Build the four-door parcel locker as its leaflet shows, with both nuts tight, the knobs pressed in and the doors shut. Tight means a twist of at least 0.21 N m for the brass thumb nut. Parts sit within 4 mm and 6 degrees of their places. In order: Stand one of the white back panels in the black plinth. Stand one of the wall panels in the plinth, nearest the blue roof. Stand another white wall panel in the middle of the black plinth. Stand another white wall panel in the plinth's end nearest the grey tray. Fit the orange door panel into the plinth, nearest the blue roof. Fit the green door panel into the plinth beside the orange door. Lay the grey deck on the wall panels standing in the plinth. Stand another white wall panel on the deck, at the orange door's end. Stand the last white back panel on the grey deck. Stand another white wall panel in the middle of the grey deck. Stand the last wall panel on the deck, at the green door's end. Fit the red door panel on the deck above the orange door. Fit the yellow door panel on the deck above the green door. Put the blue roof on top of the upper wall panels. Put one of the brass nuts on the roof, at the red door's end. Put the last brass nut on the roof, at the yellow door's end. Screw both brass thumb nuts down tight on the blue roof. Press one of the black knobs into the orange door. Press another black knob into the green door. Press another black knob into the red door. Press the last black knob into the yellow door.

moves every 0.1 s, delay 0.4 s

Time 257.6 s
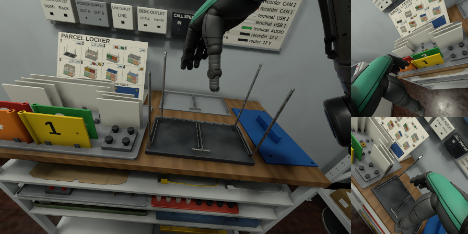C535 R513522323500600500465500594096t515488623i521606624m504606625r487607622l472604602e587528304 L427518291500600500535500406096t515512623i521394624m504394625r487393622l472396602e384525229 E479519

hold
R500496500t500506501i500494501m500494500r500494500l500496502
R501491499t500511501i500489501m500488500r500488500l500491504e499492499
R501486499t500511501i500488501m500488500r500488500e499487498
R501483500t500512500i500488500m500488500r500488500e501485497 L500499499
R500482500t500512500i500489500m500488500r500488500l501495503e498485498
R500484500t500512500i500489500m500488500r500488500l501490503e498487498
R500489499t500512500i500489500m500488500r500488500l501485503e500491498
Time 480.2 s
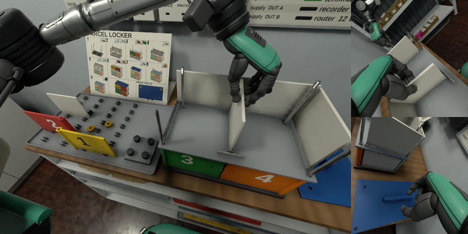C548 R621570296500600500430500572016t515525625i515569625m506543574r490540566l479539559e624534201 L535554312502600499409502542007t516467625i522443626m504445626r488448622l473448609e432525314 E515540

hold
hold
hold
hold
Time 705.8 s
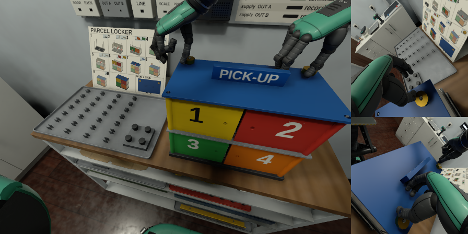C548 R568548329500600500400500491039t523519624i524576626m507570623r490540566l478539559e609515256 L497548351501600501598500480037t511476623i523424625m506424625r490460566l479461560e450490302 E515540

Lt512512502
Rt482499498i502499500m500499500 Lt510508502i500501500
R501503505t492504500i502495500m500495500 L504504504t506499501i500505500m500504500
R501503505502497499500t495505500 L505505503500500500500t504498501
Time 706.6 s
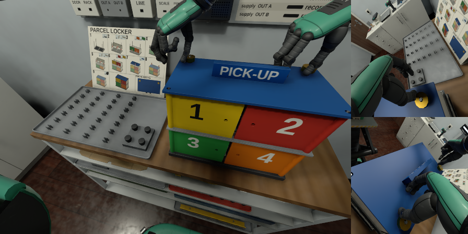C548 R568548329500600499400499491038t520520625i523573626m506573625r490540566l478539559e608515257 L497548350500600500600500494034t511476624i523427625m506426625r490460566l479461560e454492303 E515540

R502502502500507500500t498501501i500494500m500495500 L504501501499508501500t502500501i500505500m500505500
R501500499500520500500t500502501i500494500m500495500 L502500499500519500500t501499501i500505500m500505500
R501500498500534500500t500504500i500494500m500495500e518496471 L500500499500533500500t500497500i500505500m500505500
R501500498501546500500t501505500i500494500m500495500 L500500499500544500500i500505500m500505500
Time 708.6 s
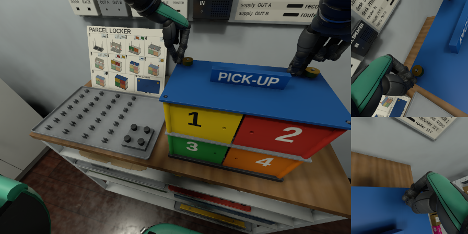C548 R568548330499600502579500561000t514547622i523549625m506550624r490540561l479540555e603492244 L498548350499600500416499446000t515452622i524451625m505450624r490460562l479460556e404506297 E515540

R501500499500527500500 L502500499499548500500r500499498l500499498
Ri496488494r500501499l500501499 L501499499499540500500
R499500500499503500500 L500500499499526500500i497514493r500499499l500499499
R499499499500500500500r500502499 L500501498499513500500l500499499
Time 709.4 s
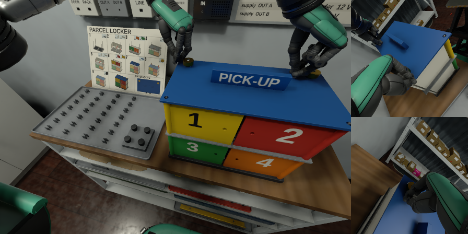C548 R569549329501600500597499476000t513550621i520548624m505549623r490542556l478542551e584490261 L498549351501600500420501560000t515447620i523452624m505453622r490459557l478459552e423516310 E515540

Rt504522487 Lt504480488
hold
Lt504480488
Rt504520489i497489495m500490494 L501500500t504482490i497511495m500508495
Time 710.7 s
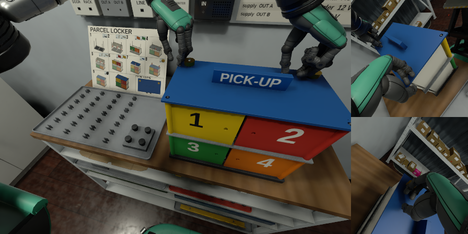C548 R568548329501600501597499476025t515525624i525568626m505562623r490540564l478540556e585490261 L498549351502600500421501561021t516473624i524428626m506444621r490459563l479460558e425516310 E515540

Rm502516502l500499501 Li500501500m501467503
Ri499509500m502516502 Lm501466503
R510503499500496501500m502516502 L510504495500497503500m501466503
R511503499500485501500m502516502 L511504494500487503500m501465504
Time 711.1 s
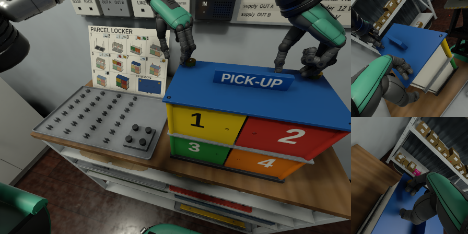C548 R568548330501600501597499476039t515518624i524573625m506572624r490540566l478540558e585490262 L498548352503600500421502561039t515482625i524423625m506432621r490460565l478461560e425516311 E515540

R512503499500472501500i500508501m503516503 L511505494500474503500m501464504
R512504501500458501500m504517503l501500500e528497475 L511506496500461503500m501463504e468495485
R512505503500449501500m504518503e535501468 L512507498499452502500m500464503e465491480
R511506505500444501500i501504500m504519503e540507465 L513508500499448502500e470488478
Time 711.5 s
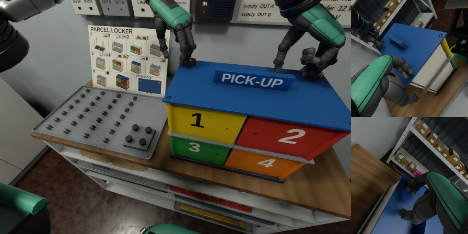C548 R568548329501600500598499478042t515518624i523575625m506574624r490540566l478539559e585489261 L497548352502600500420502559041t515482625i524424625m506429621r490460566l478461560e425516310 E515540

R510508506500443501500i501497500m504520503e542516464 L513509502499447501500m499466501e476487480
R508508506499443501500t498499500i500494500m504521503e541522465 L512509502499448502500i500497501e486482483
R507507503499444501500m501511501e539528466 L509507503499447501500i500488503m500495500e496478487
R502501500500444501500i500497500m498492500e534530470 L505502499500447501500i502485503m500523501e504474490
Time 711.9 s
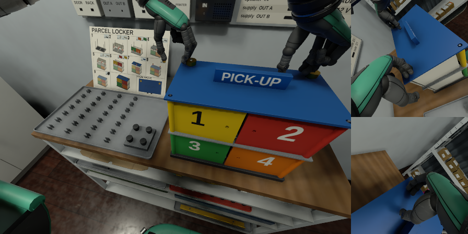C548 R569547330501600500596499529044t515518624i523582626m506573624r490540566l479539559e595489254 L497547352501600501401501514042t515482625i524425625m507426624r490460566l478461560e413515306 E515540

R499500497501445500500i500498500m497485499 L499500498501447501500i501494501m500528500e513472494
R498500498501446500500t500508499i500494499m497501498r500500499 L498501499501449501500i501496500
R500500501500447500500t501514498i500491499m499503498r500500498l500500498 L499501501500449501500i500500499m500509498
R501500502500447501500t501513498r500500497e508521503 L501500502500449501500i500502499e538472504
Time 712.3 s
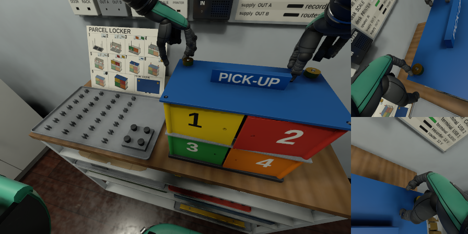C549 R569549330501600500548500588052t515518624i524578626m510592627r490540566l479539559e608495239 L498549350500600499417500444056t515482625i523427625m506395626r490460566l479461560e404507297 E515540

R502500501500447501500t500507499i500497500m500497500r500500497l500500497 L501500501501449501500i499503500
R502500500500446501500t499489501i500506500m500489500r500500502l500500502 L501499500501448501500t504496500i499502500m500502500r500500499e549478505
R501501500500445501500t499487502i500507501r500500502l500500502 L502499499500447500500t509500500i500501500m500500501r500501500
R501501501500444501500m500493500e485508538 L504499500500447500500t513502501m500499500r500501500e553490506
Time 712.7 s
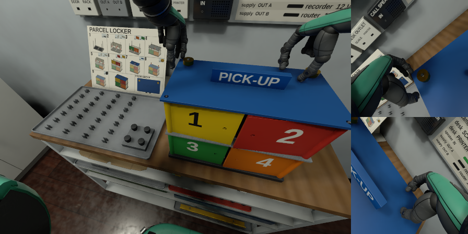C548 R568548329502600500475501597041t515524624i524573625m506588625r490540565l479539559e617507233 L498549350500600499475499403046t515482625i524421626m506422626r490460566l479461560e412497297 E515540

R502501501500447501500t498492501r500500501l500500501 L502501501500447501500t503502500m500499500r500500501e552496506
R503502502500455500500t492491501 L501501501500446501500r500499500
R503503504499466500500t489488501 L502501502500448501500
R504504505499481500500t487487500 L504501504500457501500t507501501
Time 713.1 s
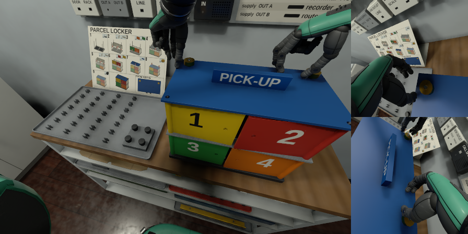C548 R569548330501600500416501554036t517524624i524574625m507578625r491540565l479539559e616513241 L498549351501600499545499411041t513480624i523424625m506424625r490460566l479461560e430489299 E515540

Rt486486500 L504501504500468501500t509502501
Rt488486500 L503502503500482501500t510504501
Rt490486500 Lt511505501
Rt490486500 L502502504500498500500t512506501
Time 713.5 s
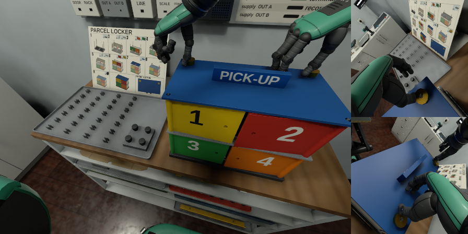C548 R568548330501600501400501494036t522525624i524576626m507576625r491540566l479539560e610515256 L498549350501600500593499463042t509481624i524424625m506423625r490460566l479461560e448490302 E515540

Rt491485499 Lt512506501
Rt496496500i501496499m500497500 Lt508499501i500503500m500503500
R506505503499499500500t499501500i501494499m500495500 Lt505496501i500505500m500505500
R507506502t500501501i501495500 L503501504i500505500m500505500
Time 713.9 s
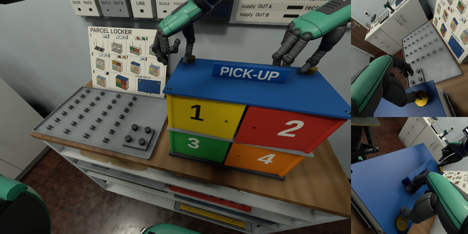C548 R568548330500600501401501488039t515522624i523575626m507576625r491540566l479539560e608515257 L498548350500600500600500491040t510479624i524424625m506423625r490459566l479461560e454493303 E515540

R505506502499500501500t499501501i500496500m500495500 Lt506495500i500505500m500505500
Rt498499501i500496500m500495500 Lt507495500i500505500m500505500
Rt498500501i500496500m500495500 Lt508495501i500505500m500505500
R503504503499500500500t497500501i500496500m500495500 Lt509496501i500505500m500505500
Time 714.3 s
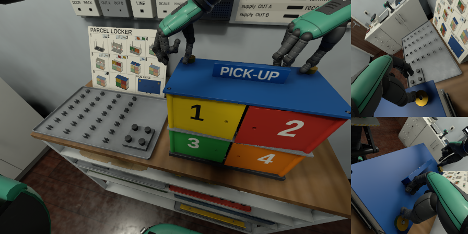C548 R568548330500600501401500488034t516523623i524571625m506574625r491540566l479539560e608515257 L498548350500600500600500491037t510478624i524426625m506426625r490459566l479461560e453493303 E515540

Rt497500501i500496500m500495500 Lt509496501i500505500m500505500
Rt497500501i500496500m500495500 Lt510495501i500505500m500505500
Rt497501501i500496500m500495500 L500502505t510495501i500505500m500505500
R501503504500503500500t497501501i500496500m500495500 L500502505500501500500t509497501i500505500m500505500
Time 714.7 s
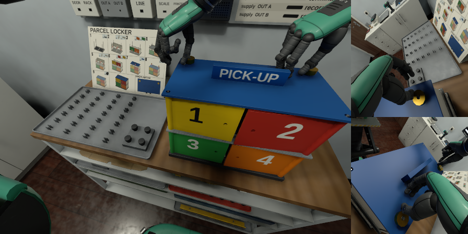C548 R569548329500600500401500488021t518531623i524566625m506568625r491540566l479539560e608516257 L498548350500600500600500491024t506472623i524433625m506432625r490459566l479461560e453493303 E515540

R501502502499513500500t499502501i500496500m500495500 L501502502499511500500t503498501i500505500m500505500e496494497
R501501499500526500500t499503500i500496500m500495500 L501500499500524500500t501496500i500506500m500505500
R500501498500540499500t500505500i500496500m500495500e520495466 L500499498500538500500t500496500i500506500m500505500
R500501498500550499500t501505500i500495500m500495500 L499499499500547500500t500496500i500506500m500506500
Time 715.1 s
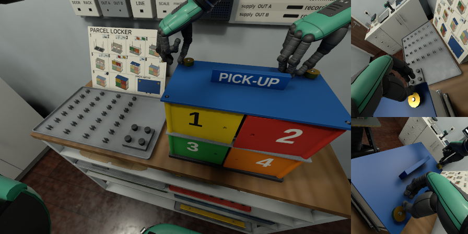C548 R569549329500600500401500488011t516535624i524561625m506561625r491540566l479539560e608516257 L498548350500600500600500492010t512464624i524439625m506439625r490459566l479461560e453493303 E515540

R499502499500555500500t501504500i500495500m500495500 L499499500500551500500t499496500e458493492
R499502499500555501500t501503500i500495500 L500499500500552500500t500495499i499504499m500503499
R499502499500554501500t502514495i498495498m499494497r499500499l500500499e506485471 L500500500500551499500t501484494i497509497m499508496r500500498l500499498
R500502499500554500500t504526489i497489495m499488494r500500497l500500497 L500501500500550499500t503474488i496513494m499513493r500500497l501500497
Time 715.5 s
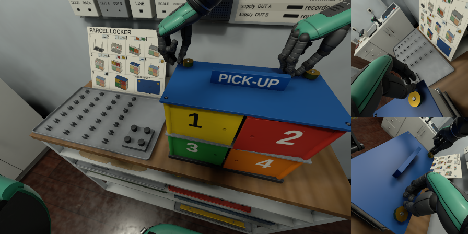C548 R569549330500600500402500520002t514538624i524556625m506555625r491540566l479539560e612515249 L498549350500600500593500462001t516461624i524446626m506445626r490459566l479461560e448490301 E515540

R499502500501553499500t505534482i496486492m498484490r500500497l501500497 L499500500500550499500t504469483i495516492m498515491r500500497l501499497e453515493
R499502501501553499500r500500497 L499499501500550499500t504473486i496514493m499513492r500500497l501499497
R499502501500554500500t503530484i496487494m496486492r500500497l501501498 L499499501500550499500t505472485i495514493m500514492r500500497
R500501500500555500500t504530483i496486493m498485491r500500497l500500498e477469519 L500500501500551499500t504475487i495513494m498512493r500500497l500500498e466527496
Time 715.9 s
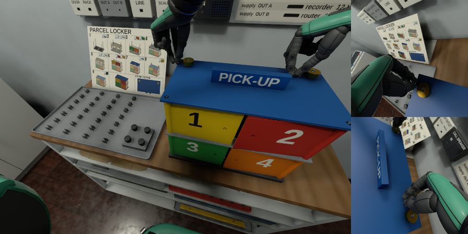C548 R569549329500600499443501582000t514542624i524551625m506551625r490540566l479539560e617511235 L498549350500600499544499410000t515457624i524450626m506449625r490459566l478461559e430489299 E515540

R500501500500556499500r500500497l500500498 L500501501500552499500t503477488m498511493r500500497l500500498
R501501500500556498500i500484492r500500497l500500498 L499500501500552499500t503479490i496513494m499510494l500500498
R501502501500556499500l500501498e460476535 L499501501499552499500t502481491i497513494m498509495r500499498l500499498
R501502501499556499500i499484493r500501498l500501498 L500500502499552499500t503477488i497515493m499511493
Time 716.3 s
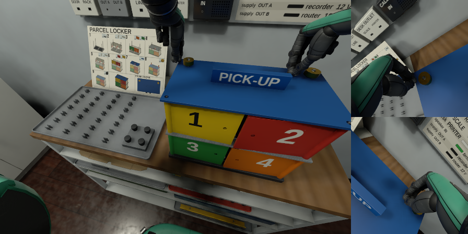C548 R570549329499600499513501599000t515546623i522551625m507550625r490540562l479539556e614502234 L498548350499600499475499403000t515453623i523450625m507451624r490459562l479460555e412497297 E515540

R502501499499557499500t503524486i494490495r500501498l500501498 L501499501499552499500t505474485i496516492m501513492r500499498l500499499e512518516
R501499498500554499500t503514491i495494497m500494497 L501499499499551499500t504477487i495513494m500512493r500499498l500499499
R501499499500539499500i496492496r499501499l500501499 L501500499499540499500t502482490i494509496m499510494
R500500500500523499500t504514491i498490495m500496498l500501499 L501501500499528499500t502480490i495510496m499511494
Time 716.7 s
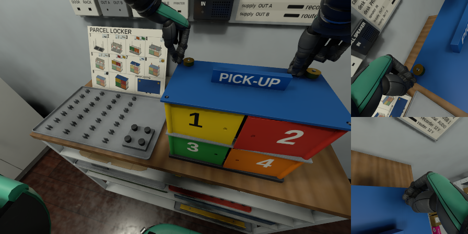C548 R569549330499600500578501562000t516551621i526548623m505549624r490540559l479540553e602491245 L498549350499600500417499444000t514452622i523450625m503452624r490459559l479460553e405507297 E515540

R500500500499513499500r499501499e490500508 L500500500499520500500t503479488i494511494m500510494
R499500499499510500500i497491496r500502499 L500499499499517500500t504482489i495513493m501505496r500499500
R500499499500509500500 L500500499499517500500t503487492i496512494m500503498
R500501499500509500500 L500501500499518500500t505482489i497514493m500503498
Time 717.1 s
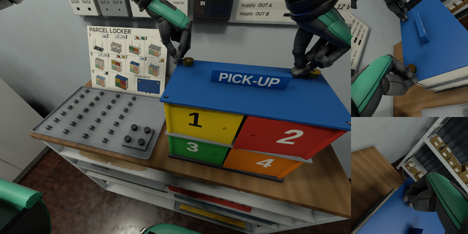C548 R570549329500600500600500496000t514559617i522547623m505540619r490541557l478541552e588489258 L498548350500600501400500508000t516447620i526453624m504455622r490458557l478458552e410514304 E515540

R500500500500506500500 L501501500500521500500r499500499e519500509
R500500501500503500500 L501500500500524500500t503483490i495512494
L501499499500518500500m500504498l500500499
hold
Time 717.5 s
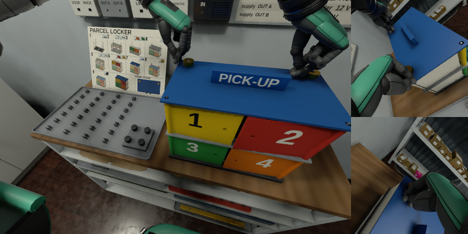C548 R569549329500600499598500480000t515560617i523546623m505541619r490543556l478542551e585490261 L498549350500600500406500534000t514444619i523452624m505460619r490457557l478458551e416516308 E515540

Rt503511493
hold
Rt503510494 Li498511494
hold
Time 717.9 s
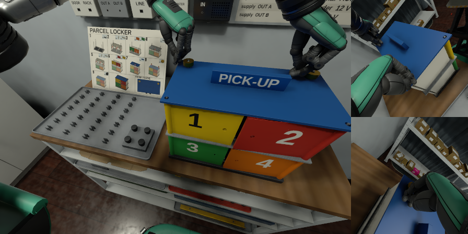C548 R569550329500600499597500474000t516562616i523545622m505539619r490543556l478542551e584490262 L499549350501600500420501560000t514441618i521454623m505460619r489457556l478458551e424517311 E515540

Lt505487492
R501499498 Li496509496
hold
Lt503489493i496507496
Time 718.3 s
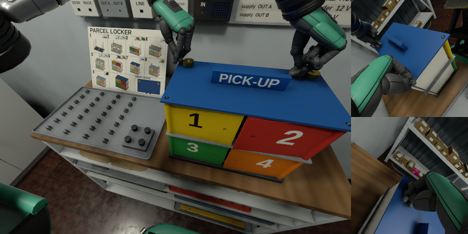C548 R569550330500600499597500474000t515563616i523545622m505538618r490543556l478542551e584490262 L499549350500600500421501561000t514441617i522455623m505461619r489457556l478458551e424517311 E515540

Lt503491494i495507496m500501499
Lm500502499l501500501
Lt503488493i496509496m500503498
Rt503507496i498495497m500501500 Lt504492494i498508496m500501499r500500501l500500501
Rt501489504i500506501m501514505r500499504l501498502 Lt503509503i502495501m501487505r500500502l501501503
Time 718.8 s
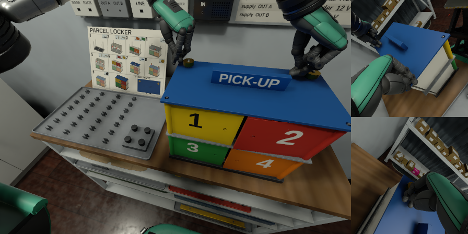C548 R570550329500600499597500474000t515563616i523545622m505538618r490543556l478542551e584490262 L499549350500600500421501561000t516440617i524456623m505461619r489457556l478458551e424516311 E515540

Rt501470508i502522504m501531508r500497508l500499504 Lt503527507i503477503m501475507r501502506l501503504
Rt500456509i501530504m501535508r500498506l501498508 Lt501541508i502471502m500466507r501504506l501503505
Rt499457510i501526503l500499506 Li502476503m501469508r500502507l500501505
R500500500i501524503r500500502 Li502479504
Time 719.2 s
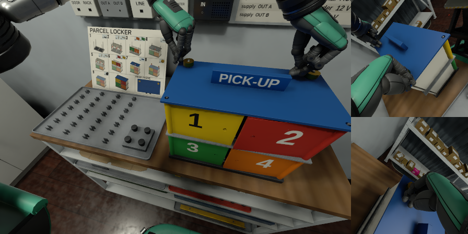C548 R570550329500600499597500474000t515563616i523545622m505538618r490543556l478542551e584490262 L499549350500600500421501561000t513440617i520454623m505461618r489457556l478458551e424516311 E515540

Rt499460511i500520504m501526509r500500502l500500502 Lt500541511m501473511r500499503l500500503
Rt499459511i501521505m501525509r500500502 Lt500538511
Ri501522505r500500502 Li503478506m501474511
Lm501473511
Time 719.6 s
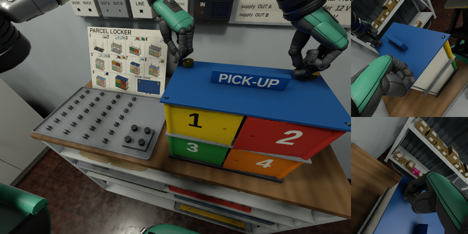C548 R570550329500600499597500474000t516559614i523551621m505549616r490541563l479539558e584490262 L499549350500600500421500561000t515442614i522451620m505455614r490461563l479461557e424516311 E515540

Rt499461512 Lm501474511
Rm501530511 Li503477506m501474511
hold
Rm502535512
Rm502540511
Rt499465509i500519503m503541508
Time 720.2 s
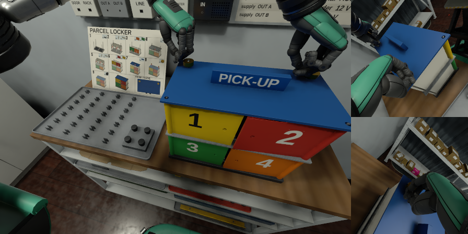C548 R570550329500600499597500474000t516559613i523552620m505549615r490540566l479539560e584490262 L499549350500600500421500561000t515442614i522451619m505454613r490460566l479461560e424517311 E515540

Rt500488501i500513501m504537503
Rt500495500i500511500m504533501
Ri500511500m504529500
Ri500512500m504530500 L504500501
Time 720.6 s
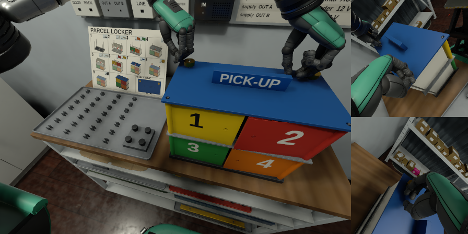C548 R568549329500600500597500475021t515529623i524567624m505563623r490540566l479539560e584490262 L499549350501600500421501561000t515442614i522451619m505454613r490460566l479461560e425517311 E515540

Ri500512501
Ri499512501
Ri499512501
Ri499512501m504529501
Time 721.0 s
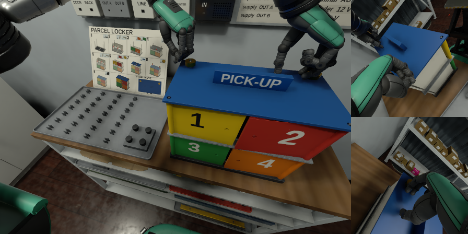C548 R568548329501600499597499474040t515518624i524572624m506574625r490540566l479539560e584490263 L499549350501600500421501561000t515442614i522451619m505454613r490460566l479461560e426517311 E515540

Ri499513501
Rm505529501
Ri499514501
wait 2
Ri499514500
Rm505527500
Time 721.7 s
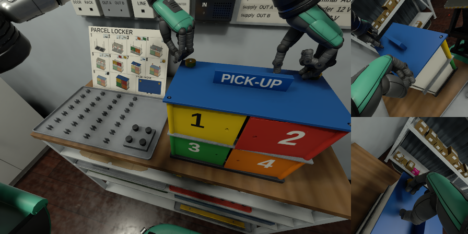C548 R568548329501600499597499474043t515517624i524575626m506576626r490540566l479539560e584490263 L499549351501600500421501561000t515442614i522451619m505454613r490460566l479461560e426517311 E515540

hold
hold
Ri499515499m506527500
hold
hold
Rm506526500
Ri499516500
hold
hold
Ri499517500
hold
Rm506525500
hold
Ri498518500
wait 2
Rm506524500
Ri498518500
hold
R516505499500495501500m506523500 L506500500500495501500
R516505499500484501500i498519500 L506500500500484501500
R516505500500470501500e522496480 L505500500500471501500e473496489
R516506501500457502500e531497471 L505500501500459501500e464492482
R516506503500449502500i499517499e539502466 L505500501500451501500e463490479
R515506504500445502500m507524502e544510463 L506501502500448500500e467489477
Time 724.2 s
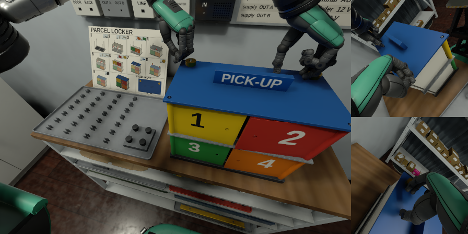C548 R567548329501600499598499479044t515517624i523576626m506577625r490540566l479539560e585489262 L499549351501600500418501557000t515442614i522451619m505453613r490460566l479461560e425517311 E515540

R513507505500444502500i499512499e545517463 L506501502500447500500e475485478
R509509504499443502500t496499500i501502499m503518502e544525464 L506502502500447500500t500517502i500486502m501486504e484482481
R507507503499443501500i501489500m503516502e541529466 L506502504500447500500i499483502e495477485
R503503501500444502500i501486500m496489499e535531469 L503501502500448500500i499493500e505474490
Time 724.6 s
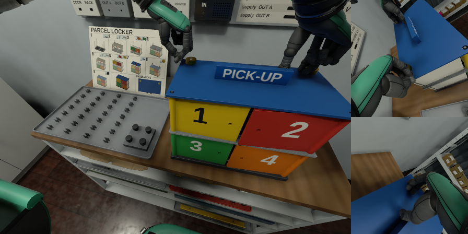C548 R568547329501600500593499538045t519518624i523583626m507575624r490540566l479539560e594488254 L498549351499600500400499501000t516451618i524444622m505447618r490460566l479461560e413514306 E515540

R500500498501445501500i500489500m495483499 L499499500501448501500m500499500
R499500498501446501500m496485498 L498499499501448501500i500501500
R500500499501446501500t501509499i499494500m498500499r500500499l500500499 L500499500501449501500e533470501
R500501499500447502500t502522495i500485498m500495497r500500497l500500497 L501500501500450501500
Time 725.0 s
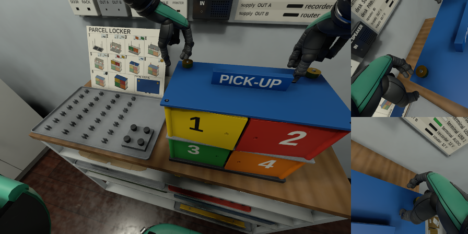C548 R569549329501600498539501592056t515517624i524584625m511594627r490540566l479539560e608495239 L498549350500600499425499434042t515481624i524423626m506424626r490460566l479461560e404506297 E515540

R499501497500446502500t503532490i500476496m500490496e503519512 L500499500500449501500
R497501495500445502500m500489497r500500497l501500497 L499499498500448501500e550480505
R494501493499443501500t500510496i504476497m500495499r500500497l501501498 L498499497501447502500
R495503492499442500500t498471508i504499501m501502503r500500503l501500503e485508539 L499499497501447502500t501500500
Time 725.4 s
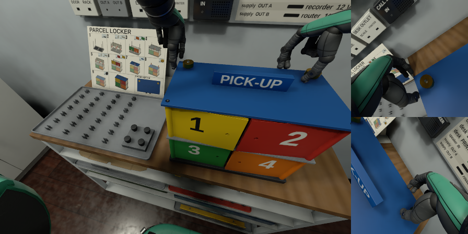C548 R570549330501600499467501594047t515522624i521587626m506582625r490540565l479539559e617507232 L498549350501600499487499401043t515482624i524423625m506424626r490460566l479461560e412495295 E515540

R499499499500445501500r500500502l500500502e480505540 L501499499500447501500
R501501502500455501500 L503501501499447501500t505502501
R503502503499467501500t497484502r500500502l500500501 L505501502499450501500t510503501e543509507
R505503503499482501500t494483502 L507501503499458501500t514505502e536510506
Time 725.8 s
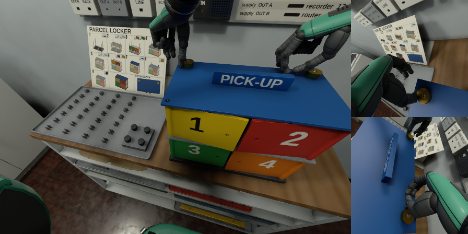C548 R570549329501600500412501547005t517548616i522564623m506572622r490540562l479540556e617513240 L498548350501600500556500417043t512482624i524423625m506424626r490460566l479461560e431487298 E515540

Rt493482502 L507502503500469501500t516508502
Rt493482501 L506503502499483501500t516512502
Rt493481501 Lt517515502
Rt494481500 L506504503t514516502
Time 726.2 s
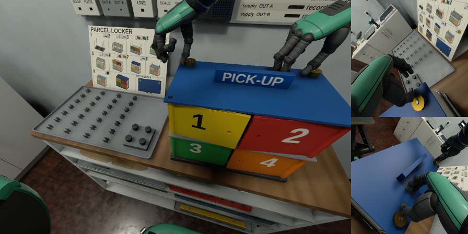C548 R569548329500600500400500492033t519528623i524576626m506576625r490540565l479540559e610515254 L498548350501600500596499473036t505475623i524423625m506424626r490460566l479461560e449489301 E515540

Rt488477500 Lt502508500
Rt487475500 Lt493498500
Rt485473500 Lt491495500
Rt484472500 L503501503t493495500
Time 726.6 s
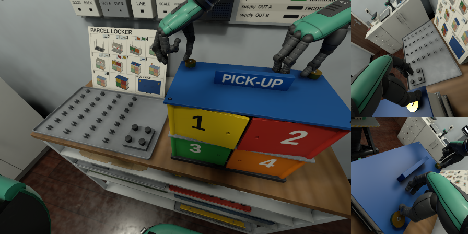C548 R569548329500600499401500490034t521526623i524576626m506576625r490540566l479539559e609515256 L498548351501600500600499494045t523484625i524423625m506424626r490460566l479461560e455491302 E515540

Rt483471499 Lt494496500
Rt482470498 L503502502t494496499
Rt481470497 Lt494497499
Rt480469497 Lt493497499
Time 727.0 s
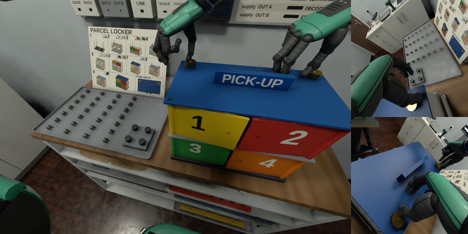C548 R568548329500600499400500490035t521525624i524576626m506576625r490540566l479539559e609515256 L499548351500600500600500494047t520486625i524423625m506424626r490460566l479461560e456492303 E515540

Rt480469496
Rt479470496 Lt492497499
R510505506 Lt492497499
Rt479472496 Lt491497499
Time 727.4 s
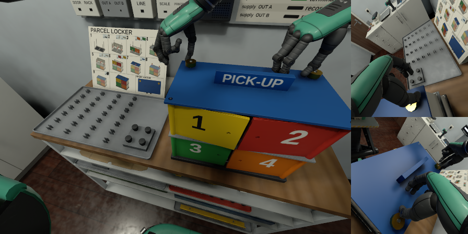C548 R568548328500600499400500490038t519523624i524576626m506576625r490540566l479539559e609515256 L499549351500600500600500494045t518483625i524423625m506424626r490460566l479461560e456492303 E515540

Rt479475496
Rt479477496 Lt490496499
Rt479478496
Rt482479496
Rt504499501 Lt492498499
Rt514512503 Lt495501500
Rt515513503 Lt496503500
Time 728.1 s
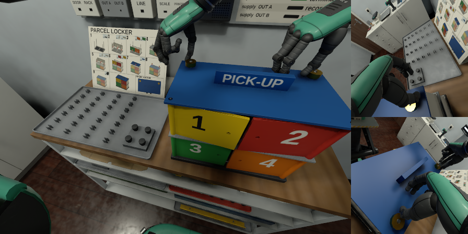C548 R568548328500600499400500491037t515523624i524576626m506576625r490540566l479539559e609515256 L499549351500600500600500495044t517483624i524423625m506424626r490460566l479461560e456492303 E515540

Rt511510502i500499500
Rt512509501m500501500 Lt496502500
Rt511503501i499498500m500499500 Lt498500500i500501500m500502500
R501501498t508506501i499494500m500495500 L500499495t501496500i500505500m500506500
